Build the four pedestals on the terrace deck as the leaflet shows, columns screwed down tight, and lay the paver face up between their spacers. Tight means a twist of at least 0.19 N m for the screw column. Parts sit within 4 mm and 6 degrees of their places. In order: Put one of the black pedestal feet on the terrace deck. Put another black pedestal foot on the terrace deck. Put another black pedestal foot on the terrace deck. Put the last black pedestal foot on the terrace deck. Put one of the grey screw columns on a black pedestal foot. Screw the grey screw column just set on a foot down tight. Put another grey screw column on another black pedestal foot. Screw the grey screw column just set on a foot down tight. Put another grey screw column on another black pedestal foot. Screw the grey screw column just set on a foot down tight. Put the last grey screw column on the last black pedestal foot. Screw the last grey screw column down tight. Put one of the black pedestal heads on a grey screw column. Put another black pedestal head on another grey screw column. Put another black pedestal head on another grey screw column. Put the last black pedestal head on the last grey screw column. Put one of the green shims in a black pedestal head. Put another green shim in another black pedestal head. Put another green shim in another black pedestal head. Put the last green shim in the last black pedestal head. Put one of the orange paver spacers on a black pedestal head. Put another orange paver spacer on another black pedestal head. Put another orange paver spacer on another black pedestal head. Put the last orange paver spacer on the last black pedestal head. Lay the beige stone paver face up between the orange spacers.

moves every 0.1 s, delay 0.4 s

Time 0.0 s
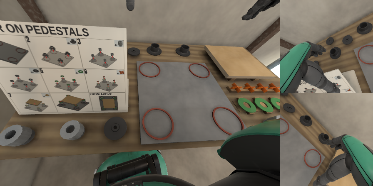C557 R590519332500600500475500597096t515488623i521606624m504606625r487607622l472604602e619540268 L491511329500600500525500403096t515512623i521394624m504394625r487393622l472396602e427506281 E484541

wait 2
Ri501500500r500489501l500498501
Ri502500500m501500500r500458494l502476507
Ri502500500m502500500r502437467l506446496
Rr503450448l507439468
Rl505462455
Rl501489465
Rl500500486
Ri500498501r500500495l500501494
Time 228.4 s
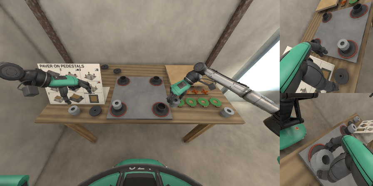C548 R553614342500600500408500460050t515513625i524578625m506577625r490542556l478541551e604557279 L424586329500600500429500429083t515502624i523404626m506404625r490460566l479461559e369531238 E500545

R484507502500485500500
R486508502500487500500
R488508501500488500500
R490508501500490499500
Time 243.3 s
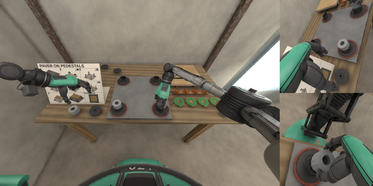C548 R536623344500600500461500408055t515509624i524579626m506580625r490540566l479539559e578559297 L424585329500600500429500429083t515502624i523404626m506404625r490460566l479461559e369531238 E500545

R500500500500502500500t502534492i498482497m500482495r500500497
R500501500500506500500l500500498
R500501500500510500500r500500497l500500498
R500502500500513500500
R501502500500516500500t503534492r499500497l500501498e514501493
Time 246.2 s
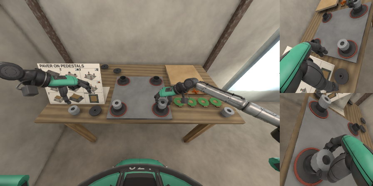C548 R536623344500600500407500538050t515512624i524578625m506577625r490543556l478541551e608560272 L424586329500600500429500429083t515502624i523404626m506404625r490460566l479461559e369531238 E500545

R500502498500520500500
R500502498500520500500
R500502499500520500500
R500502499500519500500
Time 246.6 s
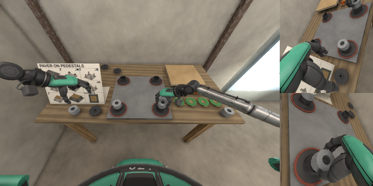C548 R536623344500600500422500562050t515512624i524577625m506577625r490543556l478541551e611559269 L424585329500600500429500429083t515502624i523404626m506404625r490460566l479461559e369531238 E500545

R500502499500519500500
R500502499499520499500
R499502499499520499500
R499502499500520500500
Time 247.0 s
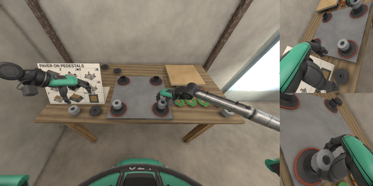C548 R536623344500600500443499582050t515513624i524578625m506577625r490543556l478541551e611561267 L424585329500600500429500429083t515502624i523404626m506404625r490460566l479461559e369531238 E500545

R499502498500520500500
R499502499500519499500
R499502499500519499500
R499502499500520500500
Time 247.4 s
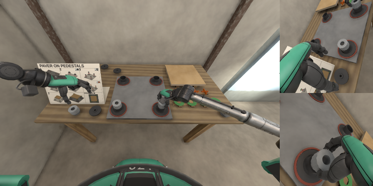C548 R536623344500600500468500595050t515512624i524577625m506577625r490543556l478541551e609564267 L424585329500600500429500429083t515502624i523404626m506404625r490460566l479461559e369531238 E500545

R499502499500520500500e488509506
R499502499499519500500
R499502499499519500500
R499502499500520499500
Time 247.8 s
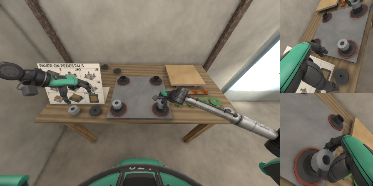C548 R536623344500600500496500600050t515513624i524578625m506577625r490543556l478541551e606569267 L424585329500600500429500429083t515502624i523404626m506404625r490460566l479461559e369531238 E500545

R499502499500520499500
R499502499500520500500
R499502499499520500500
R499502499499519499500
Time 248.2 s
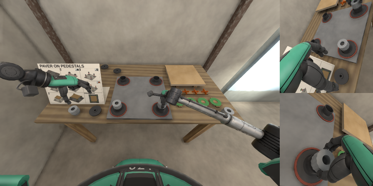C548 R536623344499600500524500597050t515513624i524578625m506577625r490543556l478541551e601573270 L424586329500600500429500429083t515502624i523404626m506404625r490460566l479461559e369531238 E500545

R498502499499519499500
R498502499500520500500e482507509
R499502500500519500500
R499502500500517500500
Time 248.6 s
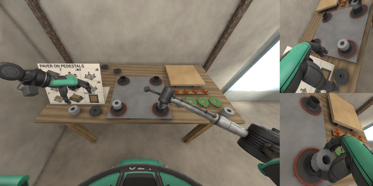C548 R536623344499600500551500586050t515513624i524578625m506577625r490543556l478541551e594578273 L424586329500600500429500429083t515502624i523404626m506404625r490460566l479461559e369531238 E500545

R499502499499515500500
R499503499499512500500
R498503499499508499500
R498502499500504500500
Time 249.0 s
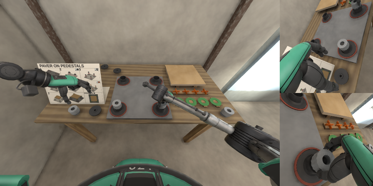C548 R536623344500600501573500568050t515513624i524578625m506577625r490543556l478541551e587580276 L424585329500600500429500429083t515502624i523404626m506404625r490460566l479461559e369531238 E500545

R499503499500502500500
hold
hold
R499501499t503518498i499491499m500491499
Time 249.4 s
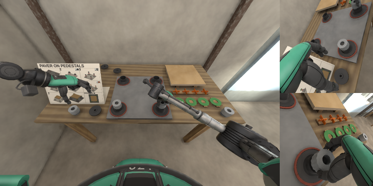C548 R536623344500600500584500554050t515513624i524578625m506578625r490543556l478541551e582582277 L424585329500600500429501429083t515502624i523404626m506404625r490460566l479461559e369531238 E500545

Rt499500500i500499500m500499500
R499501500t500499500i500501500m500501500
Rt500499500i500501500m500501500
Rt500499500i500502500m500502500
R499500499t500498500i500502500m500502500
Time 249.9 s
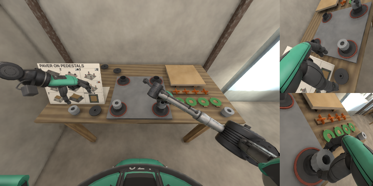C548 R536623344500600501585500553051t516512624i524578626m506578626r490543556l478541551e581582277 L424585329500600500429500429083t515502624i523404626m506404625r490460566l479461559e369531238 E500545

Rt500493500i500508500m500508500r500500503l500500502
R500499500t500490499i499514499m500515499r500499504l500499503
Rt500492500i499511500m500511500r500498507l501498506
Rt500497500i500504500m500505500l500499503
Ri500499500m500499500r500500503
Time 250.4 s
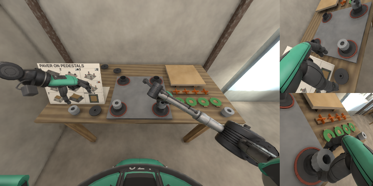C548 R536623344500600500585500553058t515509625i524582626m506582626r490543556l478541551e581582277 L424585329500600500429500429083t515502624i523404626m506404625r490460566l479461559e369531238 E500545

Rr500500502l500500502
R500500500500499500500r500500502
R500500500500496500500
R500500499500492500500r500500502l500500502
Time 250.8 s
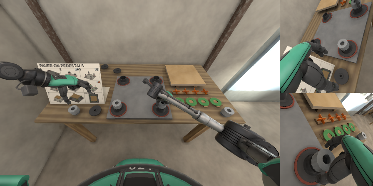C548 R536623344500600500585500553077t515501624i524593625m506593625r490541563l478540556e581582277 L424585329500600500429500429083t515502624i523404626m506404625r490460566l479461559e369531238 E500545

R500500499500485500500l501499502
R500500500500479500500
R500500500500474500500e526488493
R501499500500470500500
R501499500500469500500
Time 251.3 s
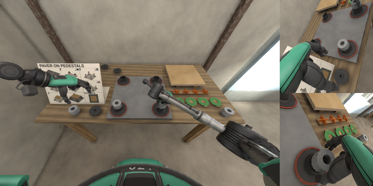C548 R536623344500600500582500558076t515501624i524592625m506592625r490541565l478540558e583582277 L424585328500600500429500429083t515502624i523404626m506404625r490460566l479461559e369531238 E500545

R500500500500469501500
R500500499500468501500
R500499499500468501500
R500499500500469501500
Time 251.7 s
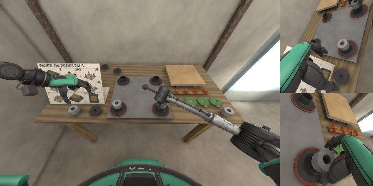C548 R536623344501600500555500583076t515501624i524592625m506592625r490541566l479539560e592578274 L424585329500600500429501429083t515502624i523404626m506404625r490460566l479461559e369531238 E500545

R500499501500469500500
R501500500500469500500e517480495
R501500500500468501500
R501499500500468501500
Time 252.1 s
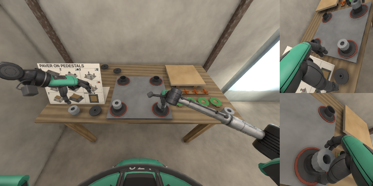C548 R536623344500600500512500599076t515501624i524592625m506592625r490541566l479539560e603571269 L424585329500600500429501429083t515502624i523404626m506404625r490460566l479461559e369531238 E500545

R501499501500469501500
R501499501500469501500
R501499501500469501500
R500499500500469501500
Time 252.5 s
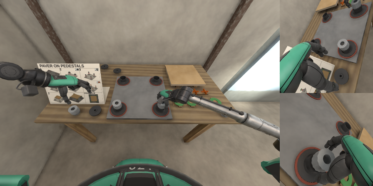C548 R536624344501600500466500594076t515501624i524592625m506592625r490541566l479539560e609564267 L424585329500600500429501429083t515502624i523404626m506404625r490460566l479461559e369531238 E500545

R499499501499469500500
R499500500499468500500
R500500500500468500500
R500500500500468500500
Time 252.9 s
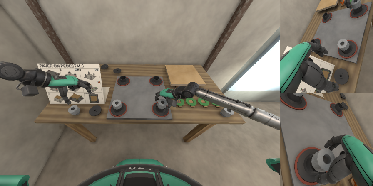C548 R536623344500600500427500569076t515501624i524592625m506592625r490541566l479539560e611559268 L424586329500600500429500429083t515502624i523404626m506404625r490460566l479461559e369531238 E500545

R500499500500468500500
R500499500500469500500
R500500500500469500500
R500500501500469500500
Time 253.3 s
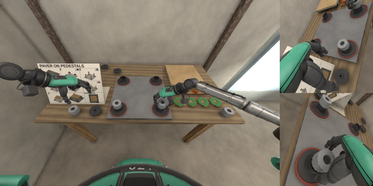C548 R536623344500600500404500529076t515501624i524592625m506592625r490541566l479539560e608559273 L424586329500600500429500429083t515502624i523404626m506404625r490460566l479461559e369531238 E500545

R500500501500468500500
R500500500500468500500e476495522
R500500499500469499500
R500499500500469499500
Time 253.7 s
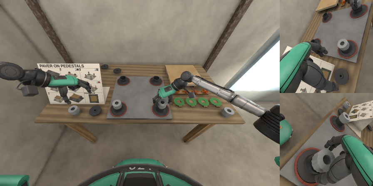C548 R536623344500600500401500483076t515501624i524592625m506592625r490541566l479539560e600561281 L424586329500600500429500429083t515502624i523404626m506404625r490460566l479461559e369531238 E500545

R500499501500469499500
R500500501500472500500
R500500500500476500500
R500500500500482499500
